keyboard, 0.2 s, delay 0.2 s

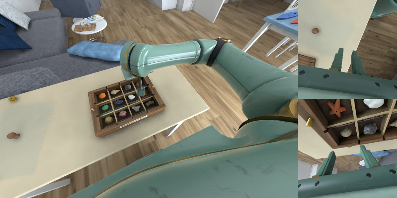R -52 343 332, -12 83 55, -93 10 -35, 62. L -466 253 -55, 0 100 0, 46 0 -89, 22. Base. Camera 1230, 0 86 50, 100 0 0

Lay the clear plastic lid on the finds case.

R> d23 r21 s4 k3 L> a14 f14 w25 e3 z18
